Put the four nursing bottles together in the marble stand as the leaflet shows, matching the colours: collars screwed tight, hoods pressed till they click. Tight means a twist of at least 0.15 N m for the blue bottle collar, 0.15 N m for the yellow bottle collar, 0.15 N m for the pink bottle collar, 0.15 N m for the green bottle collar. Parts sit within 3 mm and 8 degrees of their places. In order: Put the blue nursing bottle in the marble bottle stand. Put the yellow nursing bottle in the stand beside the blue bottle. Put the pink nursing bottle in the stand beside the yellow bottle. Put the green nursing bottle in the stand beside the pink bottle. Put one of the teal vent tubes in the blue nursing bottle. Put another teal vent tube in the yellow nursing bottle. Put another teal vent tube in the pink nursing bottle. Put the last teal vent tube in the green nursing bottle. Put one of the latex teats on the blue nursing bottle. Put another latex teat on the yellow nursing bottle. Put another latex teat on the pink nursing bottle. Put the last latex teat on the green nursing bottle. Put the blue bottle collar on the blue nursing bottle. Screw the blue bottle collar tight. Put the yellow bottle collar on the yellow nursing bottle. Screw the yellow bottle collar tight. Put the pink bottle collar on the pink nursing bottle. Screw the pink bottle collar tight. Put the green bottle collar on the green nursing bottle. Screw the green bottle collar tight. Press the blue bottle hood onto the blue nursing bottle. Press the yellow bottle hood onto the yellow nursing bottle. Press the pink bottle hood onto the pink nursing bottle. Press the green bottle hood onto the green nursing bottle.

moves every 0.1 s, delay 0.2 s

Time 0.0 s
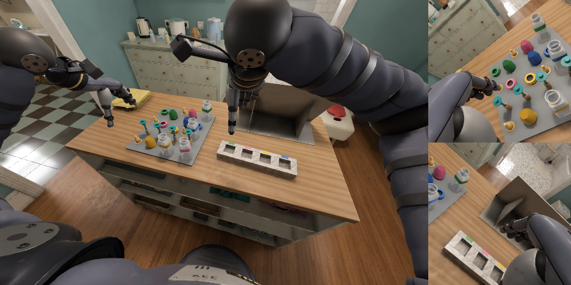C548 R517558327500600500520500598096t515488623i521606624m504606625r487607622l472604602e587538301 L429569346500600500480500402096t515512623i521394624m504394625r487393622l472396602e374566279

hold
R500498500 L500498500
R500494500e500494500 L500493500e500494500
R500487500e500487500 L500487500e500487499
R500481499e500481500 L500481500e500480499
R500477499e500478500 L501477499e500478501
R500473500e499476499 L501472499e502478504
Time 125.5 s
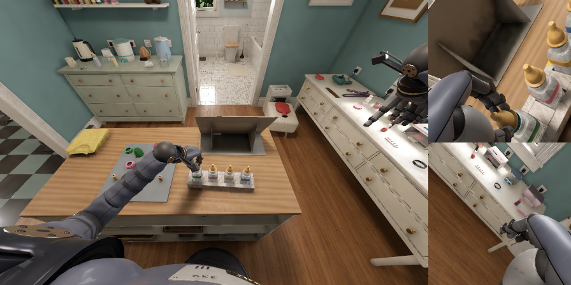C548 R642575343500600500597500523096t515488623i521606624m504606625r487607622l472604602e633541259 L482640341500600500444500417018t515471624i524438625m506438625r490457556l478458551e409619275

hold
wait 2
Lt501494499i500503499m500503499
Lt501500500i500501500m500501500
Lt500502500i500498500m500498500
Lt500503500i500497500m500497500
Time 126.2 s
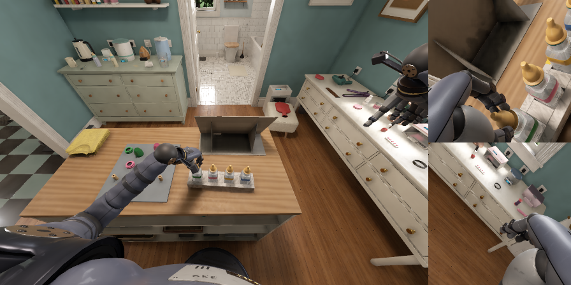C548 R642576343500600500597500524096t515488623i521606624m504606625r487607622l472604602e633541259 L482642341500600500444500417019t516471625i524438625m506438625r490457556l478458551e409620274

Lt500503500i500496500m500496500
Lt500507500i500491500m500491500r500501502l500501501
Lt500514500i500484500m500484500r500504504l501502505
Lt500514500i499484500m500484500r500501505l500501503
Lr500503505l501501506
Lr500500506l501501504
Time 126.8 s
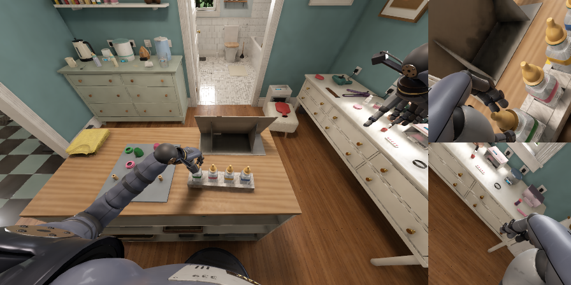C548 R642576343500600500597500524096t515488623i521606624m504606625r487607622l472604602e633541259 L482642341500600500444500417036t515479625i524428626m507428626r490458558l478459552e409620274

Li500499500
Ll500500502
Lr500500502l500500501
L500499500r500500501l500500501
L500493500
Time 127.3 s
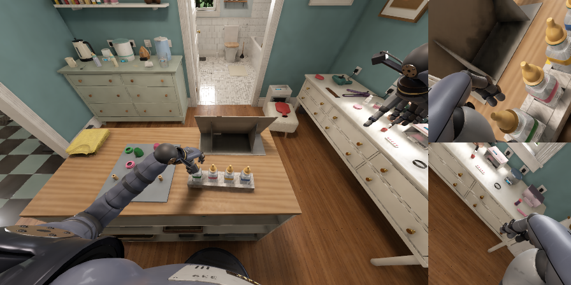C548 R642575343500600500597500524096t515488623i521606624m504606625r487607622l472604602e633541259 L482642341500600500444500417057t515489625i523417626m507417626r490460565l479461559e409620274

L500482500
L496475502
L490475506
L479484513500501500500
L467496520
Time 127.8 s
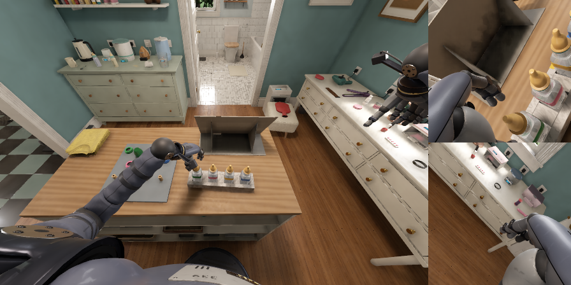C548 R642576343500600500597500524096t515488623i521606624m504606625r487607622l472604602e633541259 L481634342500600500444500417057t515489625i524417626m507417626r490460566l479461559e408618277

L459507525500501500500
L457514527500501499500e481490491
L457518527
L458520526501501500500
L458522526501502500500
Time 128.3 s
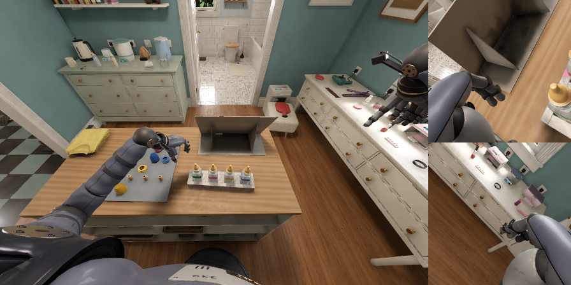C548 R642575343500600500597500524096t515488623i521606624m504606625r487607622l472604602e634541259 L462636354501600500443500418057t515489625i524417626m507417626r490460566l479461559e400612277

L458523526
L459523525501501500500
L461524524
L468524519
L480522512500501500500
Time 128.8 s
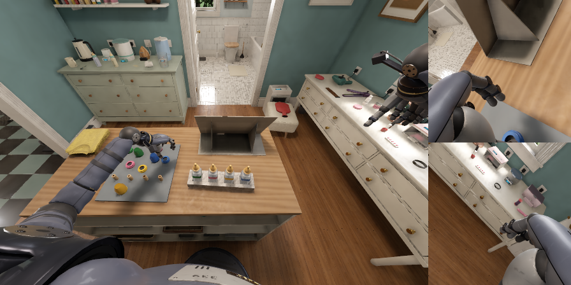C548 R642575343500600500597500524096t515488623i521606624m504606625r487607622l472604602e634541259 L439648368501600501441501420057t515489625i524417626m507417626r490460566l479461559e394607276

L490516506
hold
L500502500
hold
L500500500
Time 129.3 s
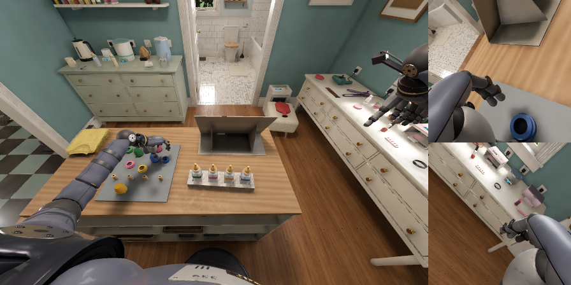C548 R642575343500600500597500524096t515488623i521606624m504606625r487607622l472604602e633541259 L431656373502600501440501420057t515489625i524417626m507417626r490460566l479461559e396608278

L500505500
L500515500
L501524499501500501500
L501528499
L500525500
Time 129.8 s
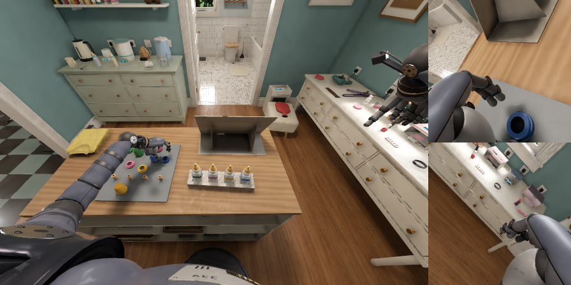C548 R642575343500600500597500523096t515488623i521606624m504606625r487607622l472604602e633541259 L431660373501600501440501420057t515489625i524417626m507417626r490460566l479461559e397609278

L500519500
L500512500
hold
hold
hold
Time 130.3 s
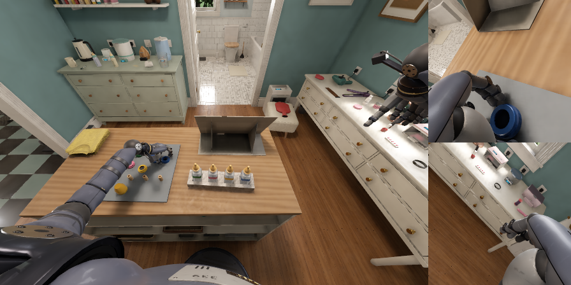C548 R642575343500600500597500524096t515488623i521606624m504606625r487607622l472604602e633541259 L432671373501600502440502420058t516490625i524417626m507417626r490460566l479461560e400612277

Lt499496500i500504500m500504500
Lt500495500m500505500
Li500505500m500505500
Lt500496500i500505500m500505500
Lt500496500i500505500m500506500
Lt500496500i500506500
Lt500496500i500506500m500506500
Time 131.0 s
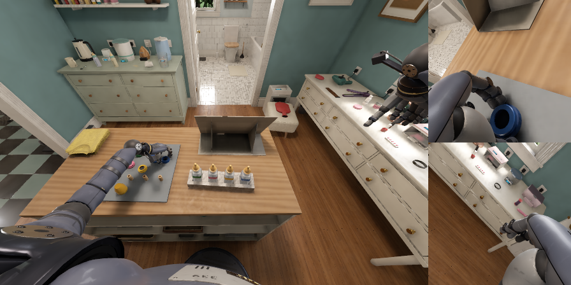C548 R642575343500600500597500524096t515488623i521606624m504606625r487607622l472604602e633541259 L432671373500600502440501420048t515486625i524423626m507423626r490460566l479461560e400612277

Lt500499500i500501500m500501500
Lt500495499i500502499m500502499r500500499
Lt500490498i500504499m500504498r500500497l500500498
Lt501487498i499506499m500506498l501500497
Lr500500497
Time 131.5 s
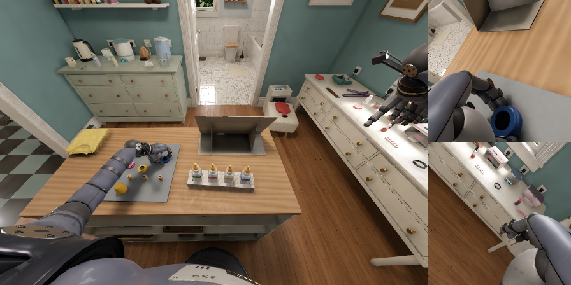C548 R642575343500600500597500524096t515488623i521606624m504606625r487607622l472604602e633541259 L432671373500600502440501420043t515484625i524427625m507427626r490460566l479461559e400612277

Lt501488499i499507499m500506499r500500497l501499497
Lr500500497
Lr500500497l500500498
L500499500500499500500r500500497l500500498
L502491500
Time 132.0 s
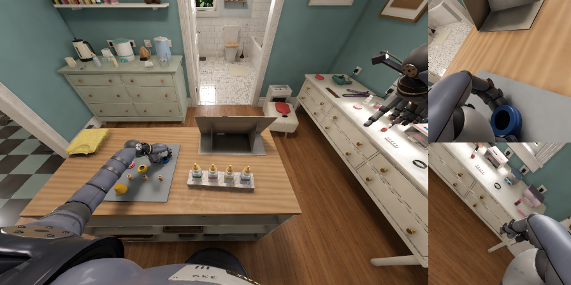C548 R642575343500600500597500524096t515488623i521606624m504606625r487607622l472604602e633541259 L432671373500600502440502420041t515483624i524427626m507428626r490460561l479460555e400612277

L507481501500497500500t501487498r500499497l500499498
L522476501500494500500
L538475500500492500500
L551474498500490500500r499499499l500499498e520513505
L558473496500488500500
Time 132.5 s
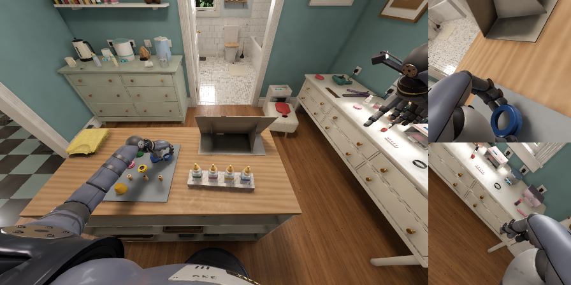C548 R642575343500600500597500524096t515488623i521606624m504606625r487607622l472604602e634541259 L438663373500600501445501416041t515483625i524427626m507428626r490459557l479459552e400612277

L560473493500487500500
L560472491500487500500m499506498r500498499
L559473488500487500500
L559473487500487500500
L558473485500487500500
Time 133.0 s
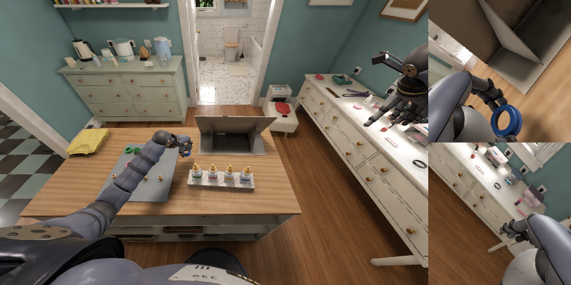C548 R642575343500600499597500523096t515488623i521606624m504606625r487607622l472604602e633541259 L469648370500600502465502406041t515483625i524427626m506428625r490457556l478458551e414619281

L558473483500488500500
L558474480499488500500e549501515
L558475479499488500500e539490524
L558476477500487500500e532481532
L556479475500487500500e540482526
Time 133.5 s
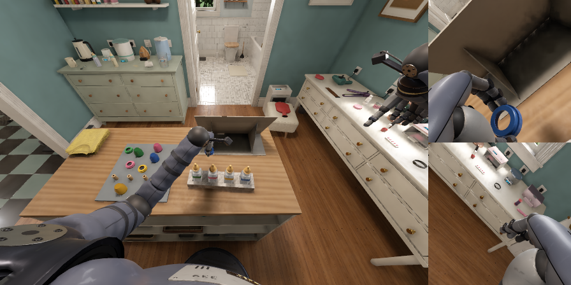C548 R642575343500600500597500523096t515488623i521606624m504606625r487607622l472604602e633541259 L500634360500600501488501401041t515483625i524427626m506428625r490457556l478458551e440624289

L556482473500488500500e553488511
L556486470499488500500e555488505
L552495468499488500500e544484507
L544505470500490500500e532483509
L529518479500492500500e516488507
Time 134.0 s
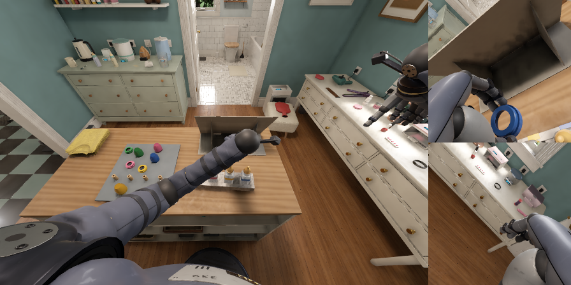C548 R642576343500600500597500523096t515488623i521606624m504606625r487607622l472604602e633541259 L531625346499600501512501401041t515483625i524427626m506428625r490457556l478458551e463616299

L514529489499494500500e503494505
L504531496499497499500e494498504
L500527499e491500504
L499515500e494500503
hold
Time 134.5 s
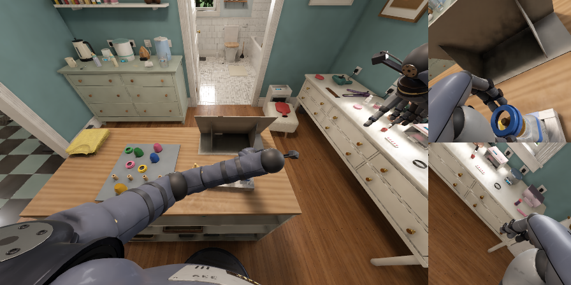C548 R642575343500600500597500524096t515488623i521606624m504606625r487607622l472604602e633541259 L542638338499600501523502403041t515483625i524427626m506428625r490457556l478458551e470610302

hold
L500500500
hold
L499502500
L499504500e497497503
L499506500500500499500e495496505
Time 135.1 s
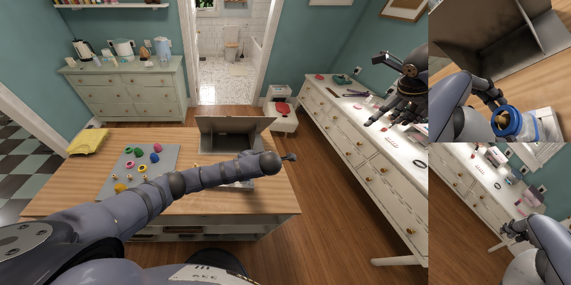C548 R642575343500600500597500523096t515488623i521606624m504606625r487607622l472604602e633541259 L542639338499600501523501403041t515483625i524427626m506428625r490457556l478458551e470610303

L499505501e495497505
L499505500e497499502
L500505500
L500506500
L500505499
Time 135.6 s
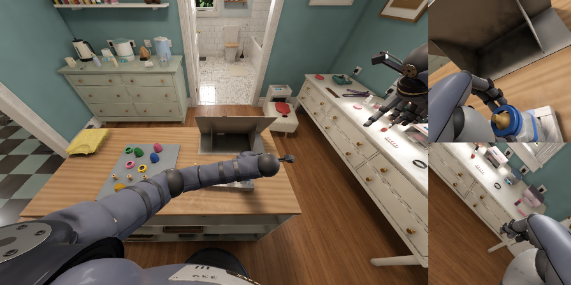C548 R642576343500600499597500524096t515488623i521606624m504606625r487607622l472604602e633541259 L541642338500600501523501403041t515483625i524427626m506428625r490457556l478458551e468609304

L500505499
L500505500
hold
hold
L500502500
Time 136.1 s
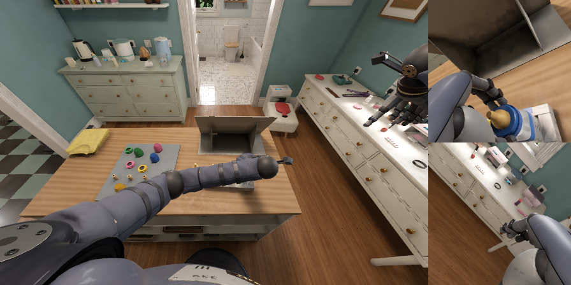C548 R642576343500600500597500524096t515488623i521606624m504606625r487607622l472604602e633541259 L541645338500600501523501403041t515483625i524427626m506428625r490457556l478458551e468610304

hold
L500501500500503500500
L500501500500520500500
L501500501500539500500e462494515
L500500501500549500500
L500501500500551500500
L500501500500551499500m501505499e459481516
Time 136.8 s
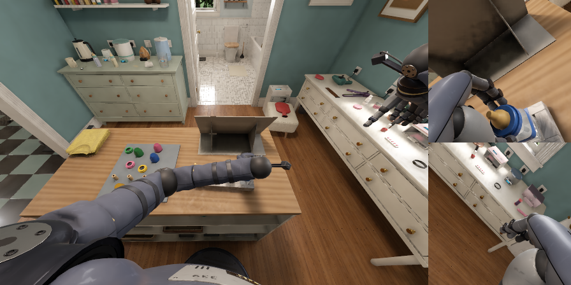C548 R642576343500600500597500524096t515488623i521606624m504606625r487607622l472604602e633541259 L542644339500600501495501400041t515483624i524427626m506428625r490457556l478458551e460609307

L500501499500551499500
L500501499500550499500
L500501499499548500500
L500501500499546500500
L500501500499544499500
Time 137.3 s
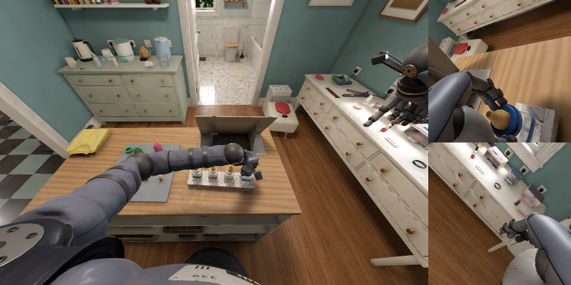C548 R642575343500600500597500524096t515488623i521606624m504606625r487607622l472604602e634541259 L542645338501600500417501445041t515483624i524427626m507428625r490457556l478458551e441599315

L500501500500542499500e510484510
L500501499500542499500
L499501500499543500500
L500501499499546500500
L500501499500545500500
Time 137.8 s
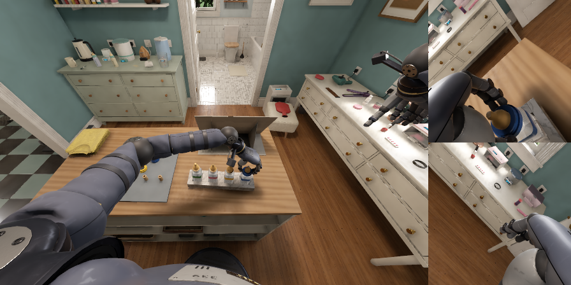C548 R642575343500600500597500523096t515488623i521606624m504606625r487607622l472604602e633541259 L542644338501600500402501521041t515483624i524427626m507428625r490457556l478458551e444589321

L500501499500528500500
L500500499499510500500
L499500500
hold
hold
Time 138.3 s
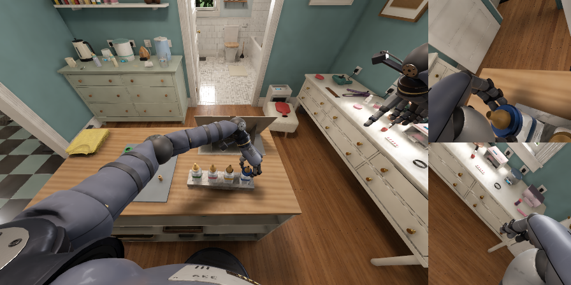C548 R642575343500600500597500523096t515488623i521606624m504606625r487607622l472604602e633541259 L542644338500600498430502571041t515483624i524427626m507428625r490457556l478458551e459587321

L501501499501501500500t500494499i499504499m500502499
Lt501500500i500501500m500501500
L500500500500501500500t500501500i500498500m500498500
L500500500500498500500t500502500i500497500m500497500
L500501500500480500500t500503500i500495500m500495500
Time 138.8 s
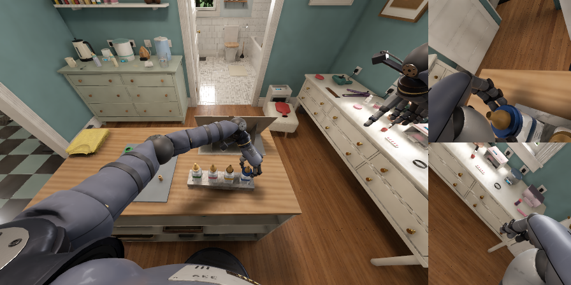C548 R642575343500600500597500524096t515488623i521606624m504606625r487607622l472604602e633541259 L542644337500600499431501572042t515485624i523427625m507428625r490457556l478458551e459587321

L499501500500461500500t500506500i500492500m500492500r500501502l500501501e461504501
L498500500500454500500r500504504l501502505
L499499499500455499500t500502500i500496500r500501505l500501504
L500500499500457499500t500498500r500501503l501502504e474507495
L501500500500459499500r500499505l500501504
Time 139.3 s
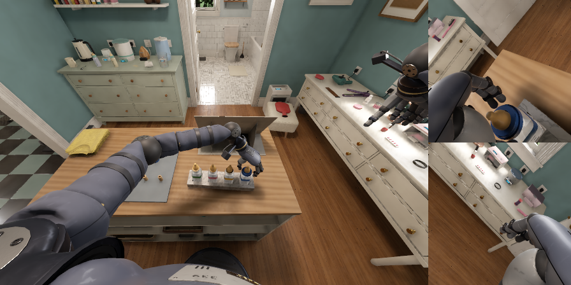C548 R642575343500600499597500524096t515488623i521606624m504606625r487607622l472604602e633541259 L542645338500600499406500534056t515490625i524419626m507420625r490458557l478459552e447588321

L501501500500459500500l501501504
L500501500500457500500l500499503
L499500500500454499500r500500502l501500502
L500500500500452499500l500500501
L500501501500450500500r500501501
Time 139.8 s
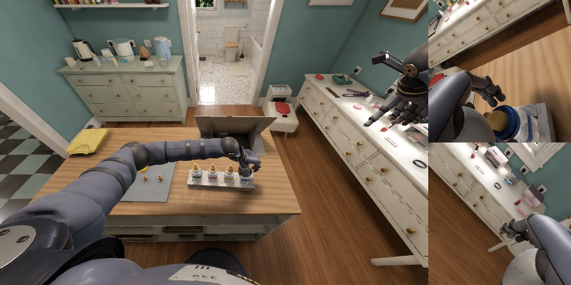C548 R642575343500600499597500523096t515488623i521606624m504606625r487607622l472604602e633541259 L542645338501600499409501458055t516488625i524418626m507419625r490459564l479461558e439594318

L500501501500449501500r500501501
L500501500500449501500
L500501500500449502500e548513484
L499502499500453502500
L499501499500470502500
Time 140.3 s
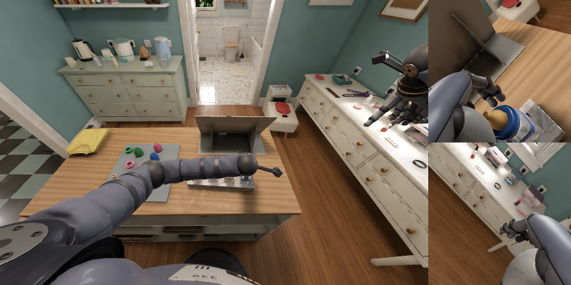C548 R642575343500600500597500523096t515488623i521606624m504606625r487607622l472604602e633541259 L542645338503600501478501403055t516488625i524418626m507418625r490460566l478461559e454607309

hold
L499500500500498501500
hold
Lt499496500i500504500m500504500
Lt499495500i500505500m500505500
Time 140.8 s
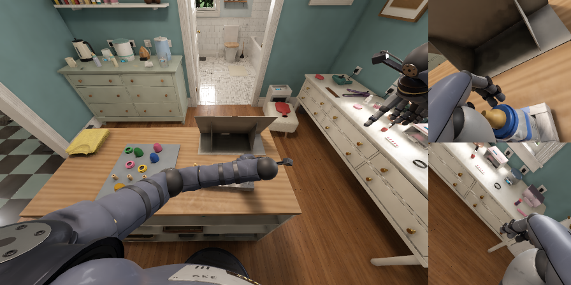C548 R642575343500600500597500524096t515488623i521606624m504606625r487607622l472604602e633541259 L542646338501600502523501403055t516488625i524418626m507418625r490460566l478461559e467609305

Li500505500m500505500
Lt500496500i500505500m500505500
L499500500t500496500i500505500m500505500
Lt500501500i500506500m499500500
L499500500500503500500i500506500
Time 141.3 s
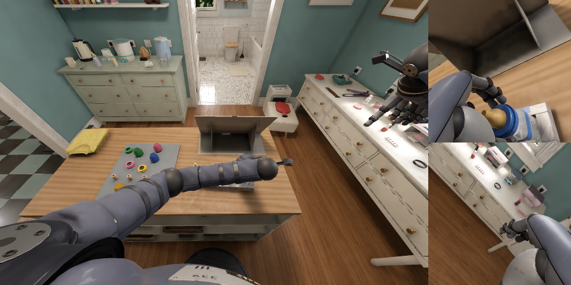C548 R642575343500600500597500524096t515488623i521606624m504606625r487607622l472604602e633541259 L542646338500600501522501403045t515484625i524424626m507424625r490460566l478461559e467609305

L500500500500520500500t500496499i500502499m500503499
L501500500500539500500t501487498i499503499m500506499r500500498l501500498e463492515
L500499500500549500500t501480497i499505499m500509498r500500497
L499500499500551500500i499507499m500508498l501499497
L499500499500551499500t500483497i499508498m500510497r500500497e459480516
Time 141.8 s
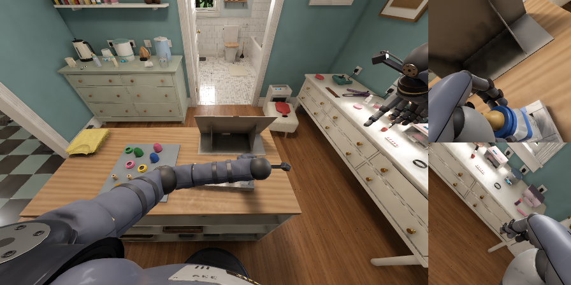C548 R642575343500600500597500523096t515488623i521606624m504606625r487607622l472604602e633541259 L542646338500600501494501400041t515483624i524428625m506426625r490460566l479461559e459608308

L500500500499550499500i499509498m500511497r500500497l501500497
L500500500499548499500l500500498
L499500500499547499500r500500497l500500498
L499500501500544499500t500483497l500500498
L499499502500540499500
